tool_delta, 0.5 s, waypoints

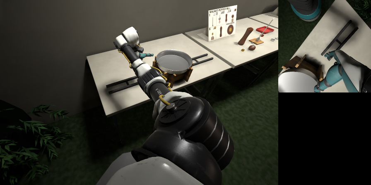R 53 513 688, 74 56 36, -51 83 -24, 96, tips 15 -12 123, 24 106 124, 6 106 125, -10 40 66, -21 39 59. Base. Head -55 50. Camera 704, 0 77 64, 100 0 0

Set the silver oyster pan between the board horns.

R490526454501500500499t500500500i500500500m500500500r500500499l500500500 B500500500
